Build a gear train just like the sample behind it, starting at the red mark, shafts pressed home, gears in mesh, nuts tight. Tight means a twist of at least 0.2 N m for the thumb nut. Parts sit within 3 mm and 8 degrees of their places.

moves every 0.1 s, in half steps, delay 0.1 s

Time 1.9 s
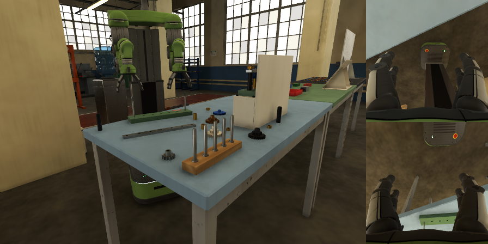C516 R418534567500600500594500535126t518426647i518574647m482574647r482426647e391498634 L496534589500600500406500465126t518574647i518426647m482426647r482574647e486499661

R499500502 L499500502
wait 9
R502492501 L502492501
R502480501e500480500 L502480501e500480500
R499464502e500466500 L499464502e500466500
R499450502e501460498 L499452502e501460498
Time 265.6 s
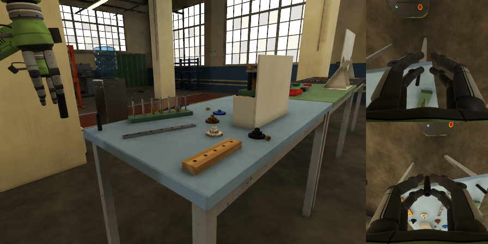C516 R422513372508600505444500583011t518487647i518513646m482514647r482487646e369484320 L372530444504600502444500583012t518514647i518486647m482486647r482514646e313498401

B501509492
Rr500518492 B501509493
Rm500481492 B501509494
B501509494
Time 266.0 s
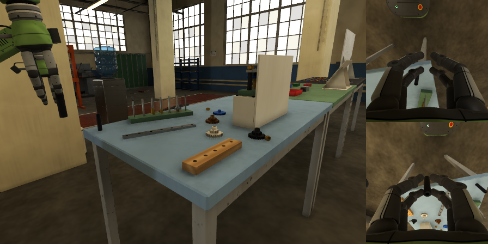C516 R421513373508600505446500584011t518487647i518513646m482514647r482487646e366484322 L372530446504600502446500584012t518514647i518486647m482486647r482514646e312498405

B501508493
B501508494
B501508494
B501507494
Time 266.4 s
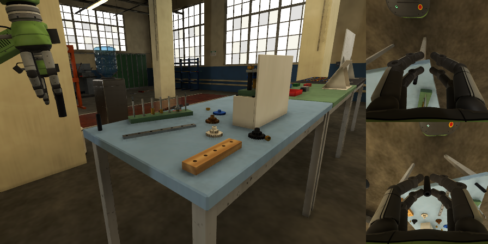C516 R420513374508600505447500585011t518487647i518513646m482514647r482487646e364484325 L372530448504600502447500585012t518514647i518486647m482486647r482514646e311498408

B501507495
B500507495
Rm500481491 B500507495
B501506495
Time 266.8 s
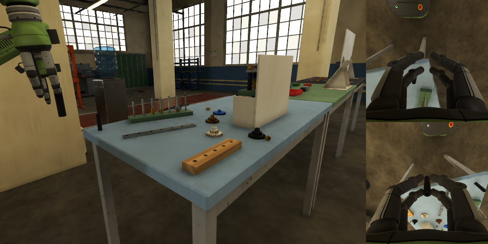C516 R419513375508600505449500586011t518487647i518513646m482514647r482487646e362484326 L372530450504600502449500586012t518514647i518486647m482486647r482514646e311498411

B501506496
B500506496
Rr500517493 B500506496
B501505496
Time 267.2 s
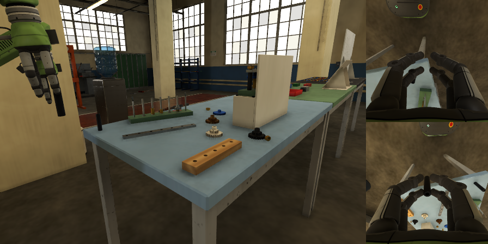C516 R418513377508600504450500587011t518487647i518513646m482514647r482487646e361484328 L372530452504600502450500587012t518514647i518486647m482486647r482514646e310498413

B501505496
B500505496
B500505496
B501504497
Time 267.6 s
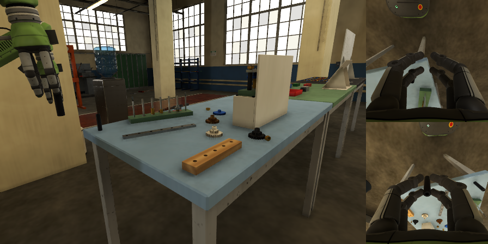C516 R417513377508600504451500587011t518487647i518513646m482513646r482486647e359484330 L372530453504600502451500587012t518514647i518486647m482486647r482514646e310498415

B501503497
Rr500518492 B500503498
Rm500481492 B500503498
B500503498
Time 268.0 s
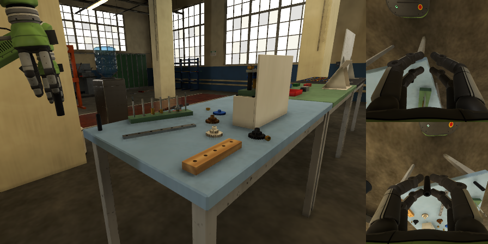C516 R417513378508600504452500587011t518487647i518513646m482513646r482486647e359484331 L372530454504600502451500587012t518514647i518486647m482486647r482514646e310498417

B500503498
B500503498
hold
B500502499
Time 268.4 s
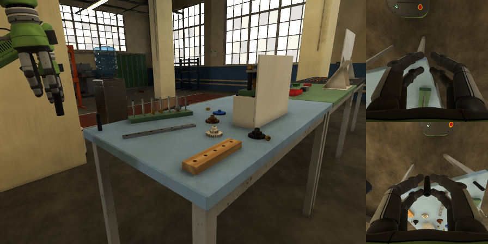C516 R416513379508600504452500588011t518487647i518513646m482514646r482486647e358484331 L372530455504600502452500588012t518514647i518486647m482486647r482514646e309498418

B500502499
hold
B501500499
hold
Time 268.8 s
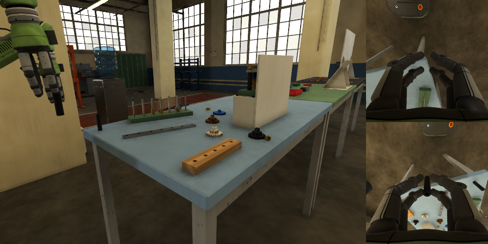C516 R416513379508600504452500588011t518487647i518513646m482514646r482486647e358484332 L372530455504600502452500588012t518514647i518486647m482486647r482514646e309498418

B500501499
hold
B500502499
B500503498
